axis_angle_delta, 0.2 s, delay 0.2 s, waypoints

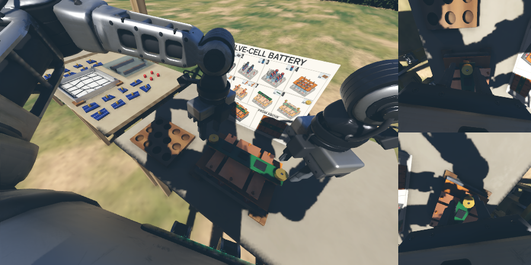R 312 -151 144, 0 0 -100, -93 -36 0, 42. L 362 64 149, 0 0 -100, 82 -57 0, 42. Base. Head 16 50. Camera 113 21 447, 61 18 -77, 28 -96 0

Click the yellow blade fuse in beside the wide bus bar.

right position: 7.2 -6.0 -0.4; rotation: 0.01 0.00 1.00 20.1; gripper: 5.0
left position: -1.0 9.6 2.2; rotation: -0.01 -0.01 1.00 12.7
base: 0.0 0.0 0.0
head: -0.1 -0.1
